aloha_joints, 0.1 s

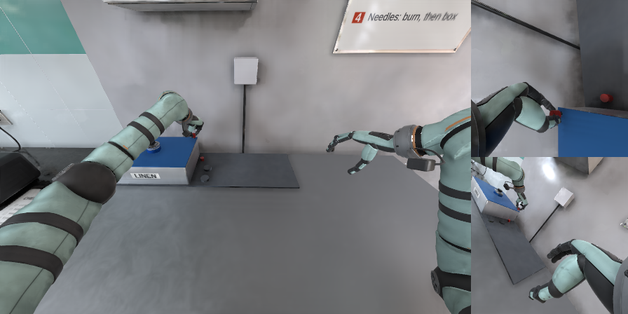R joints 46 44 17 117 107 -120 52, 515 -270 187, 20 26 -94, 86 41 30, 62, tips 13 2 105, 18 77 105, 3 77 105. L joints 88 35 -42 47 74 -74 -1, 764 194 118, 28 34 -90, -78 63 0, 2, tips 13 -29 104, 13 -50 106, 6 -38 53. Torso joints 202. Base. Head 1 27. Camera 181 1 446, 79 2 -61, 2 -100 -1
[1.539, 0.605, -0.733, 0.828, 1.288, -1.299, -0.010, 0.03, 0.013, -0.029, 0.104, 0.013, -0.050, 0.106, 0.006, -0.038, 0.053, 0.805, 0.772, 0.292, 2.038, 1.868, -2.099, 0.899, 0.77, 0.013, 0.002, 0.105, 0.018, 0.077, 0.105, 0.003, 0.077, 0.105, 0.202, 0.000, 0.000, 0.000, 0.025, 0.473]

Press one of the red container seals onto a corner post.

[1.532, 0.606, -0.733, 0.834, 1.285, -1.295, -0.009, 0.00, 0.015, -0.049, 0.096, 0.017, -0.028, 0.096, 0.006, -0.037, 0.053, 0.805, 0.773, 0.291, 2.038, 1.867, -2.099, 0.900, 0.77, 0.013, 0.002, 0.105, 0.018, 0.077, 0.105, 0.004, 0.077, 0.105, 0.202, 0.000, 0.000, 0.000, 0.027, 0.474]
